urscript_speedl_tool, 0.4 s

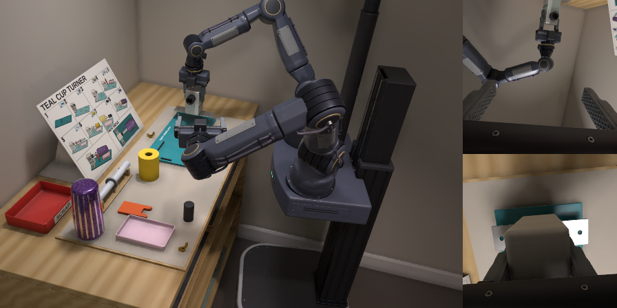R -80 767 1556, 4 99 13, 97 -1 -24, 56. L -34 603 1071, -3 7 100, -100 4 -4, 110. Base. Camera 892, 5 55 83, 100 -9 0

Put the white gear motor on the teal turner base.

speedl(in_tool([-0.003, 0.000, 0.016, 0.00, 0.00, 0.00]), a=5) # right
rq_move(149) # right
speedl(in_tool([0.000, 0.000, 0.000, 0.00, 0.00, 0.00]), a=5) # left
rq_move(0) # left
set_base([0.000, 0.000, 0.000])
